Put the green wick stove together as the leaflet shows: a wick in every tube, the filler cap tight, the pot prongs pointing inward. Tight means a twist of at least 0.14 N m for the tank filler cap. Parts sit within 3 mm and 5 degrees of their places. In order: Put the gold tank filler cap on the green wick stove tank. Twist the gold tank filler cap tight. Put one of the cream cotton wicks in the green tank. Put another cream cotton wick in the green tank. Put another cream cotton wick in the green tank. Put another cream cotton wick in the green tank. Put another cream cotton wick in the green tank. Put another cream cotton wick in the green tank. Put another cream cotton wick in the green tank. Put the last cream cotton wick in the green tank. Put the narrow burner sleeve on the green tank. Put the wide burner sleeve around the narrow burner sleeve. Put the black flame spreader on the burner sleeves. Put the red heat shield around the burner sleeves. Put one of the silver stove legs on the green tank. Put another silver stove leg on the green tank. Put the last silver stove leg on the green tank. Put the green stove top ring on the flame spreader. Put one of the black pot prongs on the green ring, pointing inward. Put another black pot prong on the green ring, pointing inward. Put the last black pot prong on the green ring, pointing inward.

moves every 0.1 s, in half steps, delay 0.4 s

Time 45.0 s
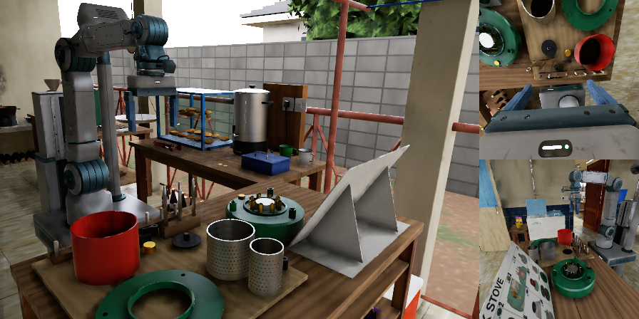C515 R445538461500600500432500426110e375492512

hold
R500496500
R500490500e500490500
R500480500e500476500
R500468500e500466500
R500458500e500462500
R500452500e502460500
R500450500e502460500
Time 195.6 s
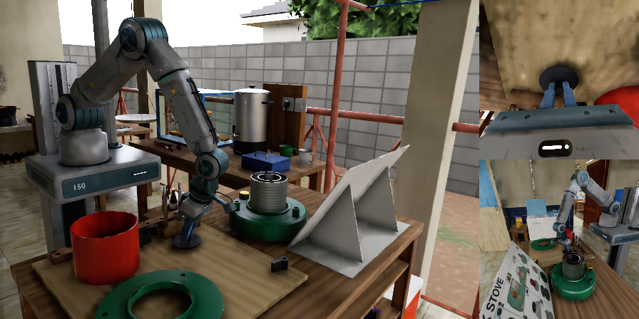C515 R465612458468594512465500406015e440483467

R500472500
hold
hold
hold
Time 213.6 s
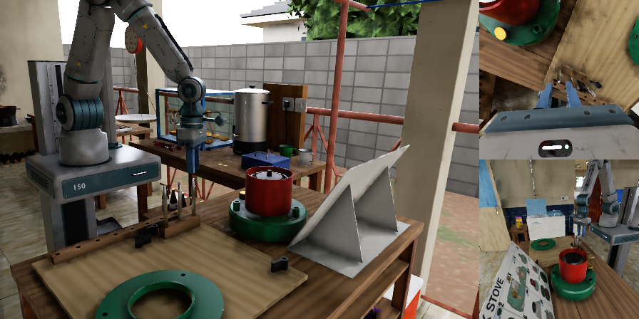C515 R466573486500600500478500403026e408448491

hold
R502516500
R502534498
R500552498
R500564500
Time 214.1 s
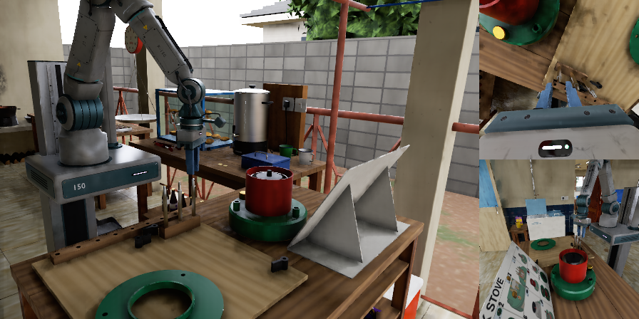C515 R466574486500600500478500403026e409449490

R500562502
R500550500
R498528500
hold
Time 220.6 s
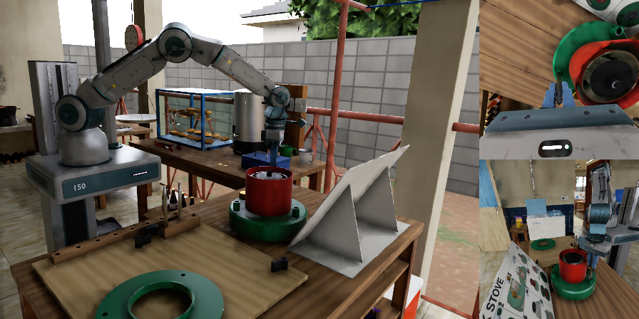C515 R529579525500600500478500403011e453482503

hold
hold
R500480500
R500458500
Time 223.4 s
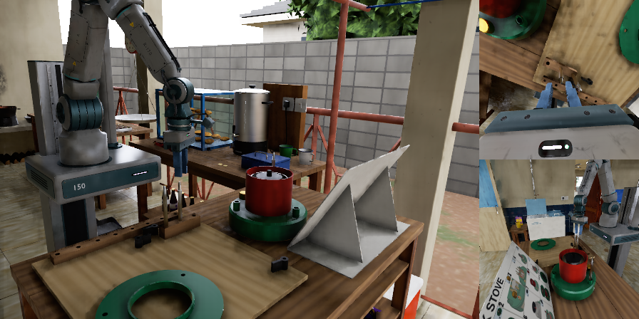C515 R458574477500600500478500402025e403447488

hold
R500514500
R500530500
R502550500
R500562500e544528469
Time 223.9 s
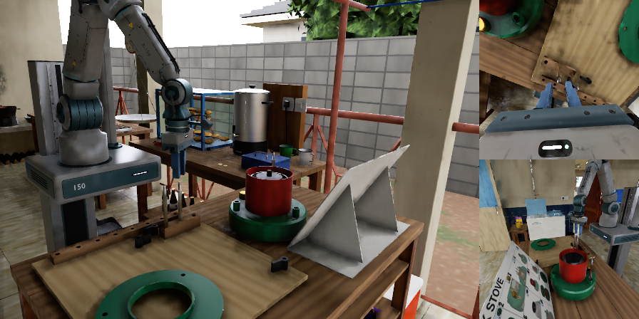C515 R458574476500600500478500403025e403447488

R498560500
R498550500
R500528502
R500508500
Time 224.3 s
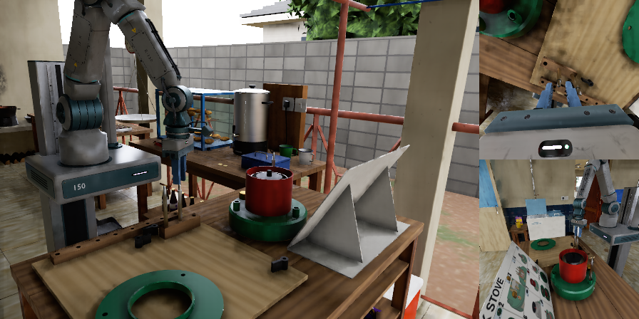C515 R458580476500600500478500402025e408450485

hold
R498500500500500500483
R500500500
hold
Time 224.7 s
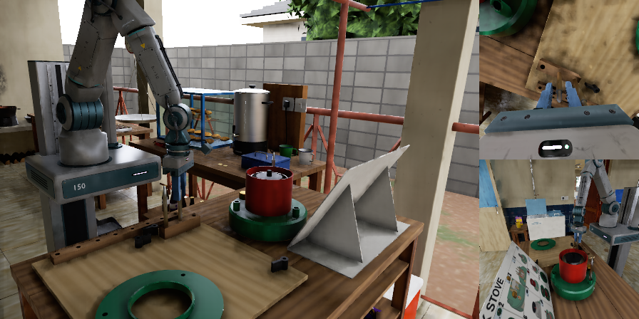C515 R458591477500600500478500403025e416455480

hold
R500498500500500500496
R500484500
R500464500
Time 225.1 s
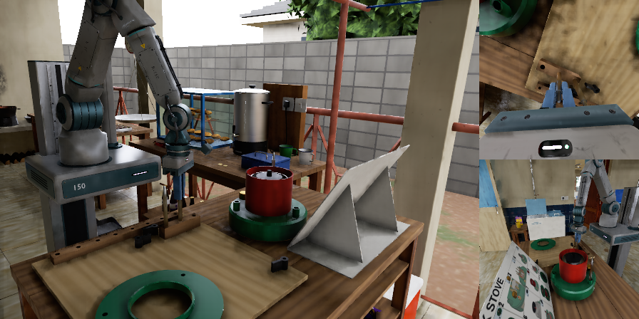C515 R458591477500600500478500403011e416455481

R500450500
R500444500
R502452500
R500464500
R500480500
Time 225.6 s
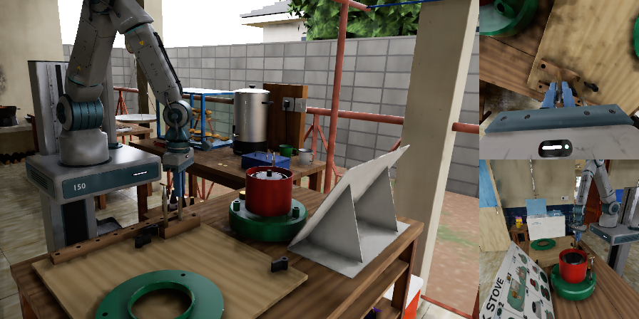C515 R458587477500600500478500402011e413453482

hold
hold
hold
R502478500
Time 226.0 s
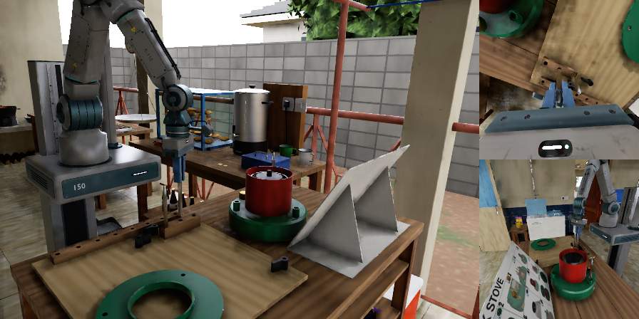C515 R458577477500600500478500402011e405449485

R510454500
R531436503
R553430504
R574436505
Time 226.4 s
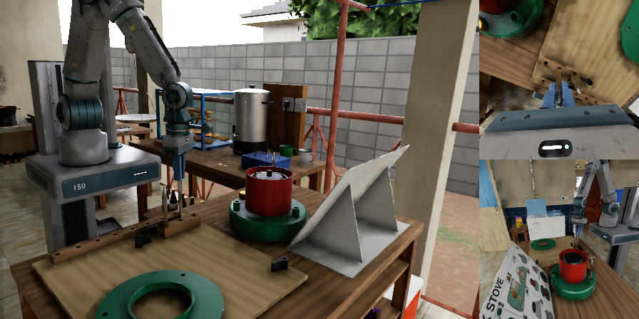C515 R458576477500600500478500403011e405448486

R586446507
R594458508
R598464505
R598468505
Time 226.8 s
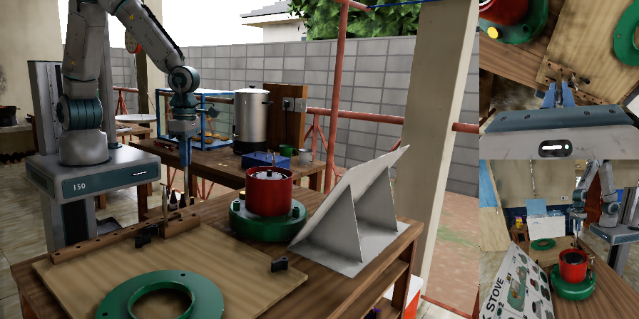C515 R464564477500600500478500403011e401446490

R598468507
R598468507
R598468507
R598470507
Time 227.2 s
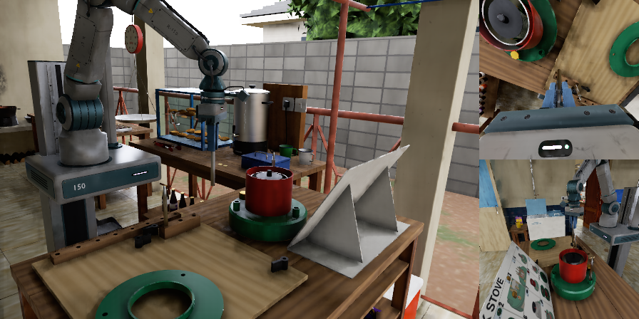C515 R484554478499600500478500403011e410450487

R598470507
R598474505
R600480505
R596504507
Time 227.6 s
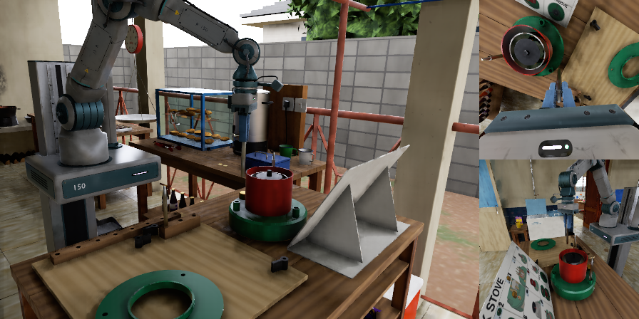C515 R506547479499600500478500403011e424458484

R588534509
R568566506
R545586503
R522588501
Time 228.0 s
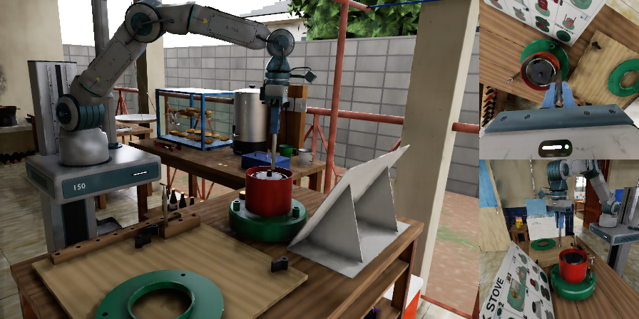C515 R527541480499600500478500403011e441472485

R510578500
R502554500
R500530500
R500512498
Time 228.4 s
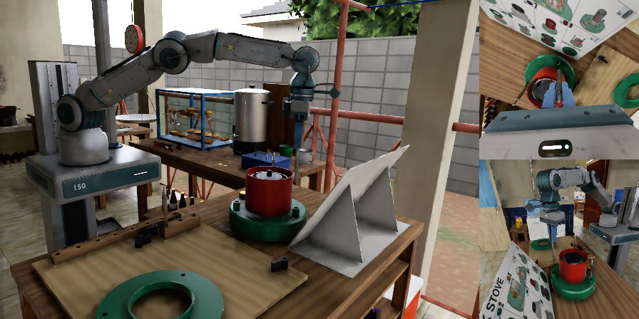C515 R542554482499600500478500403011e455491488

hold
hold
hold
hold
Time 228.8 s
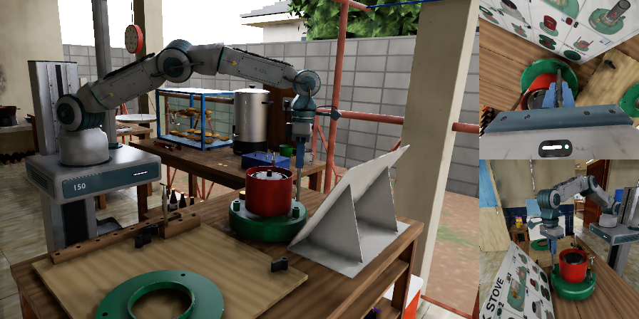C515 R544567482500600500478500403011e457495487

hold
R498514502
R497528505e500506490
R496532503e500508490
R500524500
R500514500
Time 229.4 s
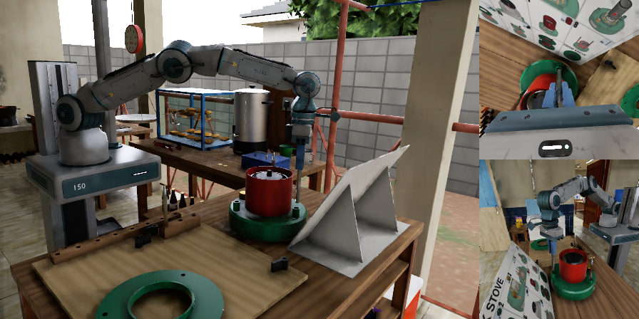C515 R544567482500600500478500403011e457495487

hold
hold
hold
hold
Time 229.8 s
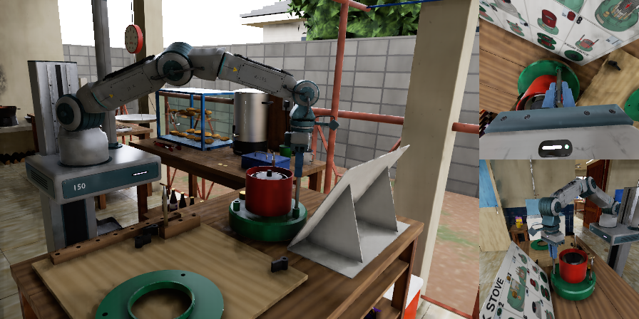C515 R543574482500600500478500403011e457497486

R498510500
R498522500
R500524498
R500518498
R500508500
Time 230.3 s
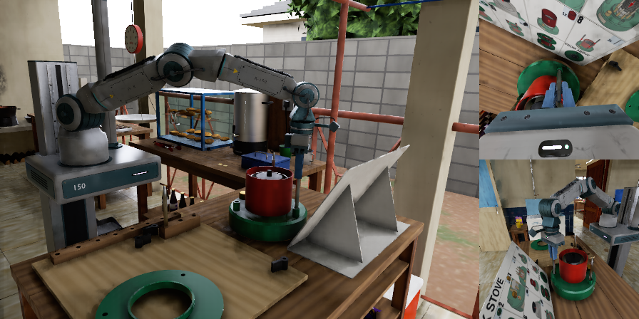C515 R543574482500600500478500403011e458497486

R498502500500500500515
R500502500500500500513
R500502500
hold
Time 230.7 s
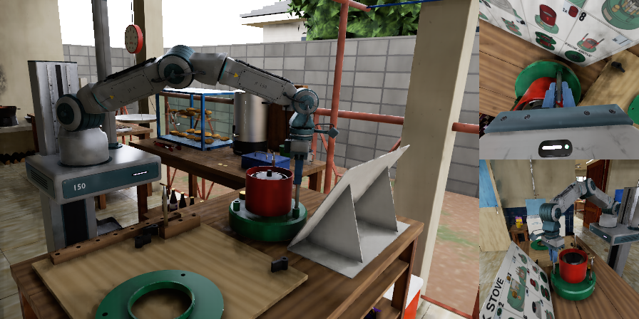C515 R543579482500600500478500403011e458499485

hold
hold
hold
R500480500
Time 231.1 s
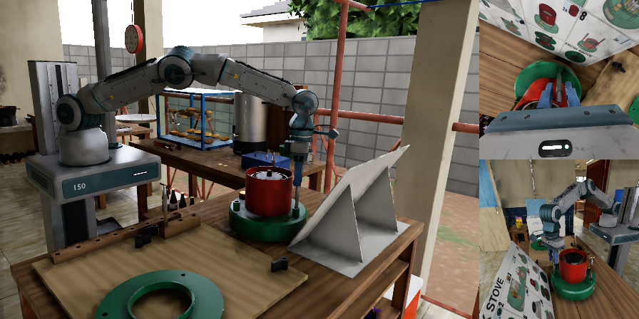C515 R543579482500600500478500403024e458499486

R498458500
R498434500
R491424497
R456442491
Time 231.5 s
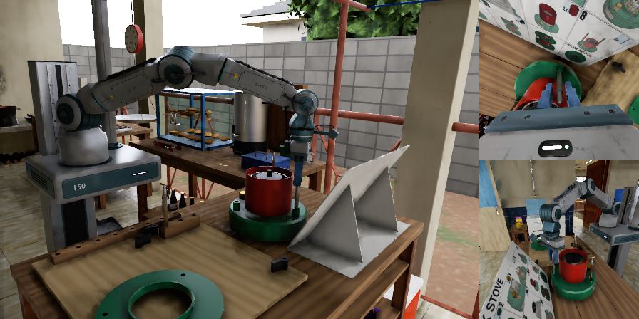C515 R543579482500600500478500403024e458499486

R412472483
R390492481
R388506483500500500505
R390514483
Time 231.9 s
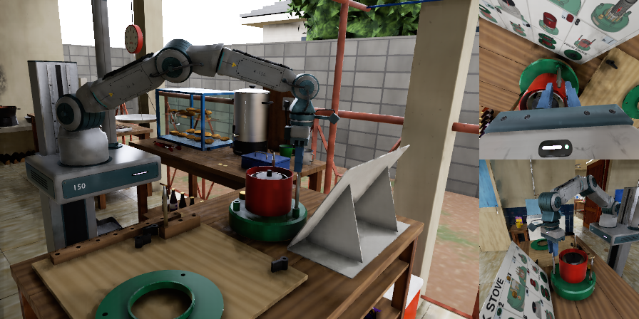C515 R543567482500600500478500403024e456494486

R388514481
R387512479500500502497e427444487
R388512481e427452489
R390514481e429456497
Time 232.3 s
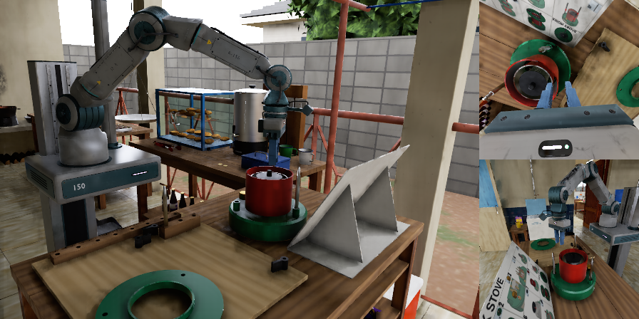C515 R522564479500600500478500402026e440473481

R388514481e432458504
R390512481
R390512481
R389512479
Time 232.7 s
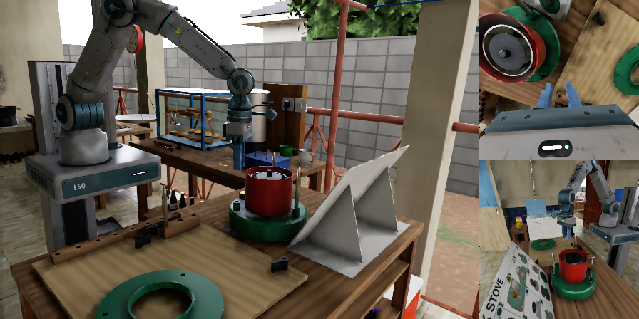C515 R497567475500600500478500403026e423460479

R390512481
R403514485
R421516488
R452512491
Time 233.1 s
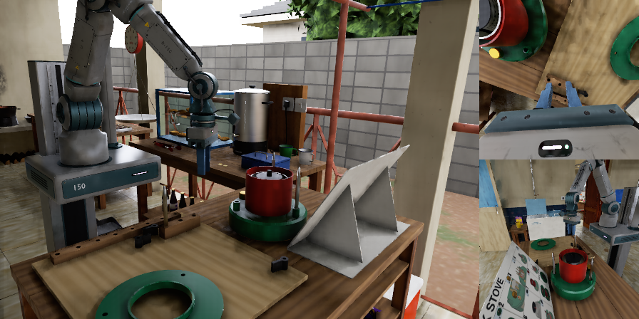C515 R473570471500600500478500403026e409452481

R479508495
R494504499500500500500
hold
hold
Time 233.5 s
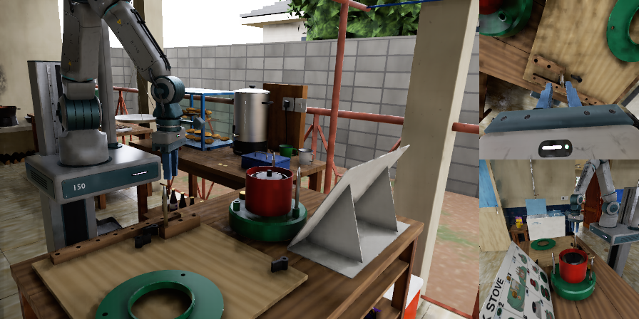C515 R452573468500600500478500402026e398447484

hold
hold
R500516500
R500532500
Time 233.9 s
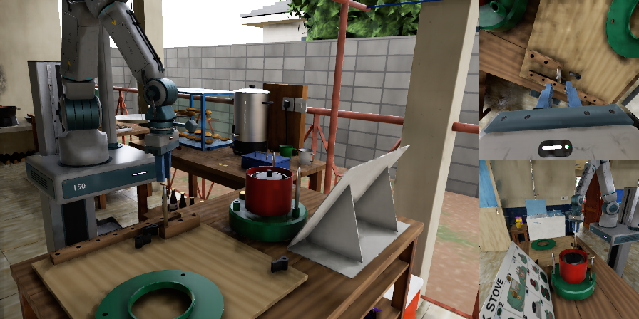C515 R449574467500600500478500402026e397446485

R500552498
R500564498
R500562500
R500550502
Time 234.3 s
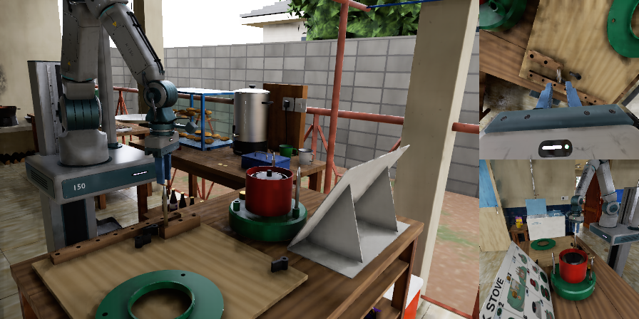C515 R449576467500600500478500402026e398447484

R498526502
R498508500
hold
hold
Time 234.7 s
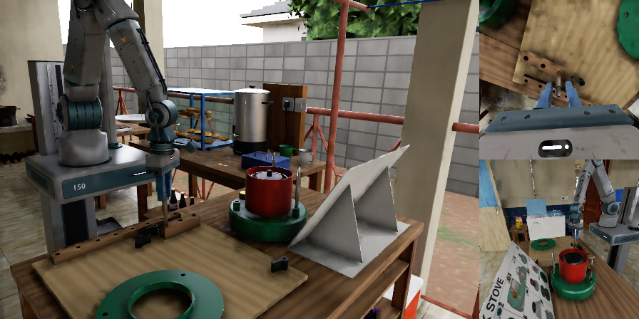C515 R449589467500600500478500402026e407453477

R500500500500500500482
hold
hold
hold
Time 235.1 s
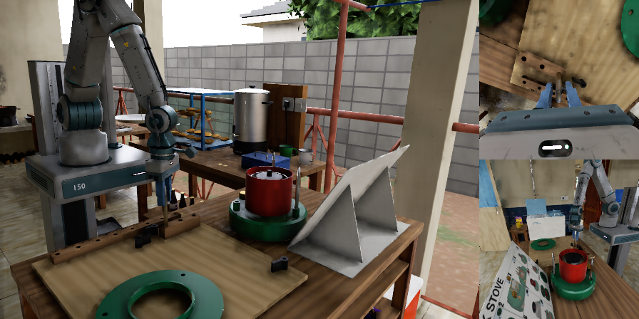C515 R449591467500600500478500402026e410454476

R500496500
R500482500500500500496
R500466500
R500452500
R502444500
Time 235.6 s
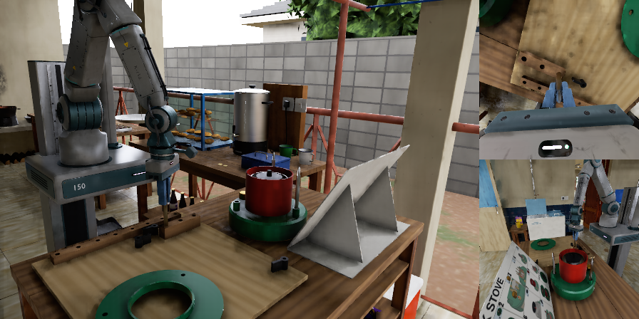C515 R449591467500600500478500403011e410454476

R502450500
R500464500
R500482500
hold
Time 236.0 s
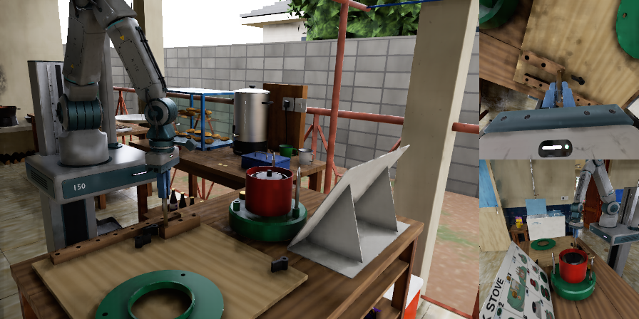C515 R449585467500600500478500403011e405451479

hold
R515490508
R533482517
R555478528
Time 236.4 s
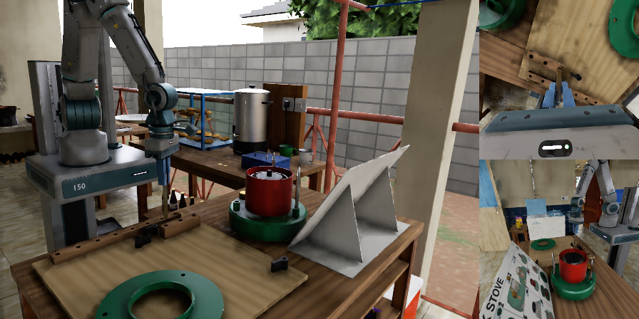C515 R449577467500600500478500402011e399448483

R572478533
R581480538
R583482542
R583482542
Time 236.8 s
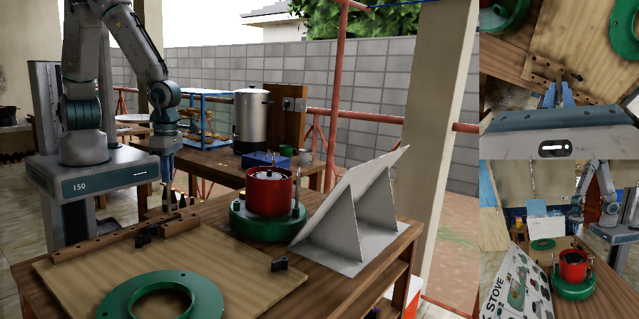C515 R453575469500600500478500403011e400447484

R583482542
R583484542
R583488542e550528496
R577492537
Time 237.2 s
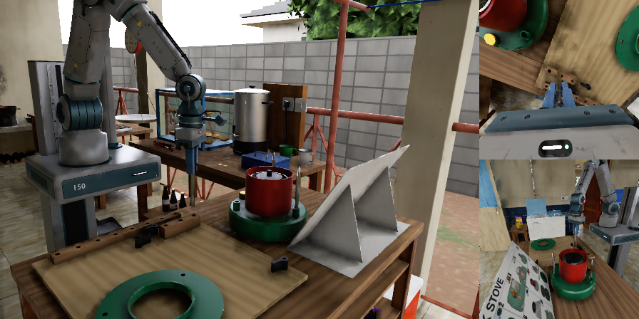C515 R469571477500600500478500403011e408450485

R563494531
R544500524
R524504514
R511504504
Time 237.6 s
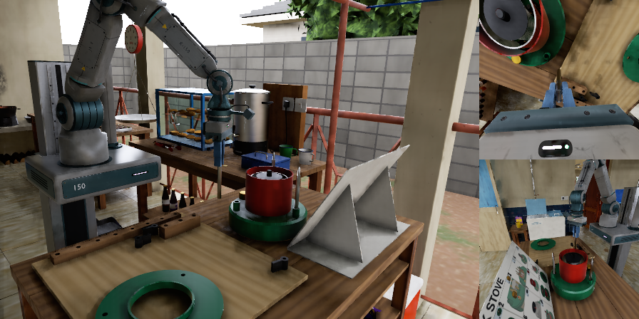C515 R488567486500600500478500403011e418455485

hold
hold
hold
hold
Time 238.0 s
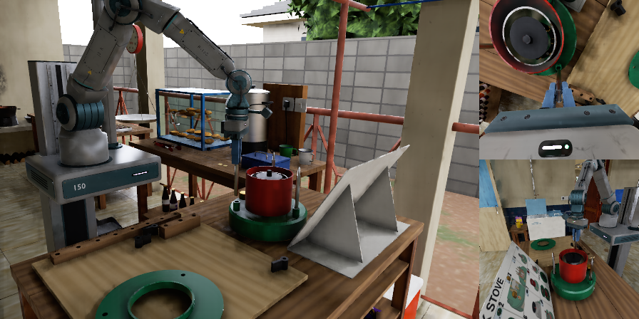C515 R498567491500600500478500403011e426459485

R498516498
R498530498
R498532500
R498524500
R498514500
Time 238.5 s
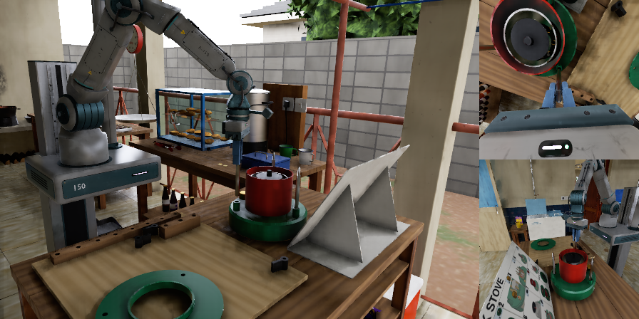C515 R499568491500600500478500403011e426460485

hold
hold
hold
hold
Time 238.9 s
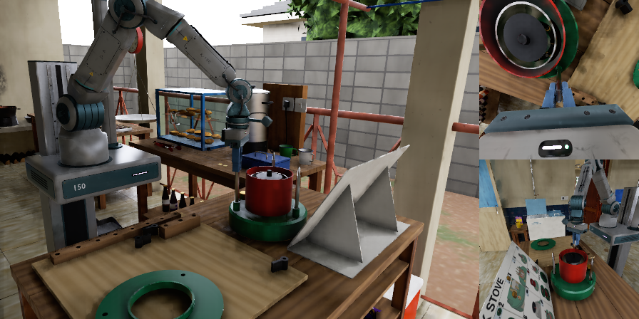C515 R498574491500600500478500402011e429462484

R500510500
R500522500
R500524500
R500518500
R498510500
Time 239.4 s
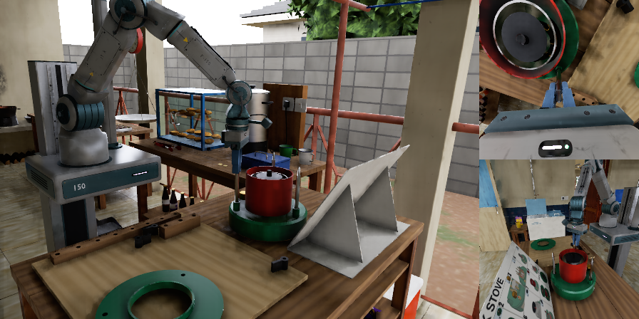C515 R498575491500600500478500403011e429462484

R498504500500500500514
R500502500500500500512
R500500500
hold
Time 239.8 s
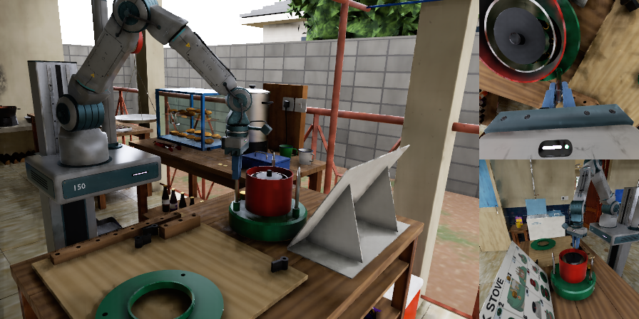C515 R498579491500600500478500402011e431464484

hold
hold
R500482500
R500458500
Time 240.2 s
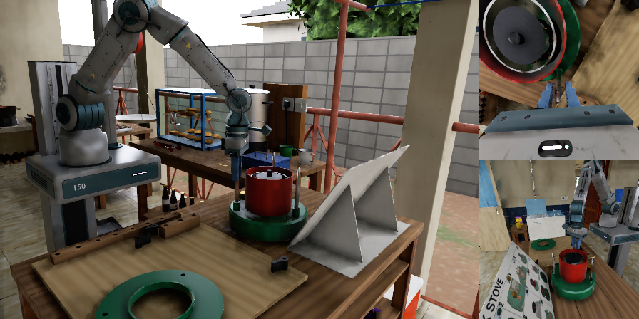C515 R498580491500600500478500402023e431464484

R498434500
R497422492
R488434461
R477458429
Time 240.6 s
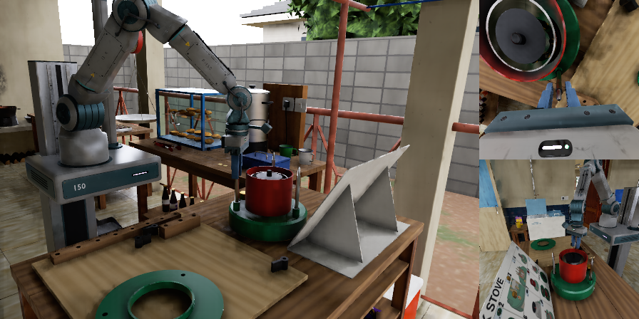C515 R498577491500600500478500403023e431464484

R470496410
R469528406500500500497
R469546406500500500507
R467552406e494520446
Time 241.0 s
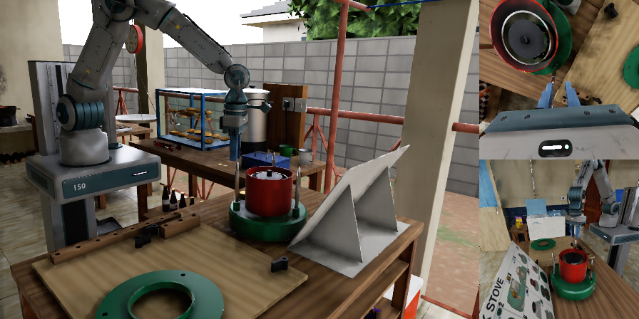C515 R496563486500600500478500402023e423458485

R466554408
R468554410
R470554412
R472552411
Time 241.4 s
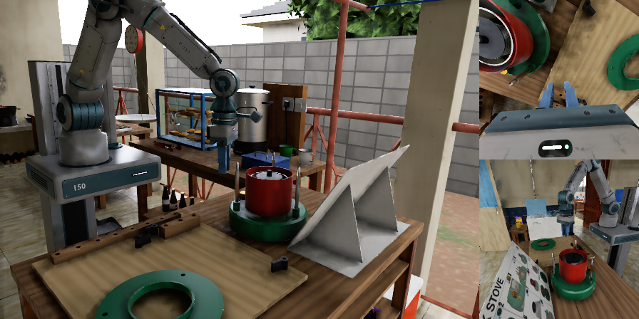C515 R489569465500600500478500403020e419458477

R470552408
R470552408
R470554410
R470554412
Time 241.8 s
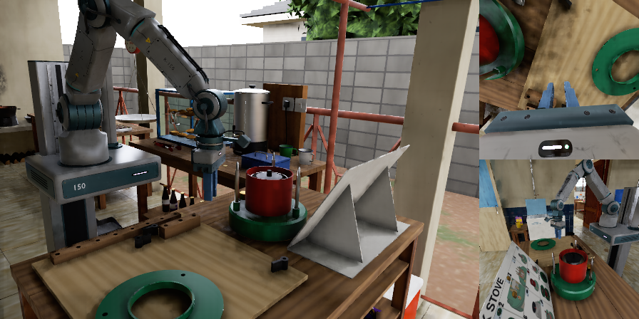C515 R482580446500600500478500402020e418464466

R472554413500500500500
R472554413
R474550423
R476544439
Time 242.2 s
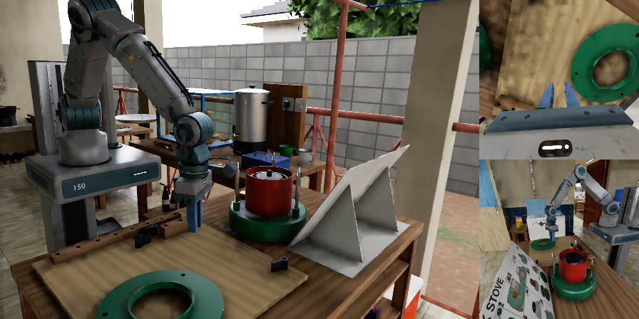C515 R476592426500600500478500402020e417472454

R486528464
R495514483
R499504496
R500502500
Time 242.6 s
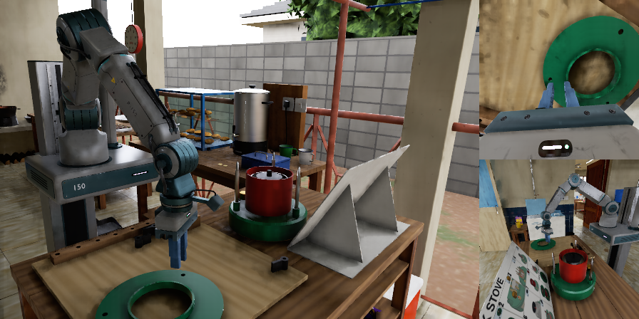C515 R469604409500600501478501402020e415483443

hold
R500500500
hold
hold
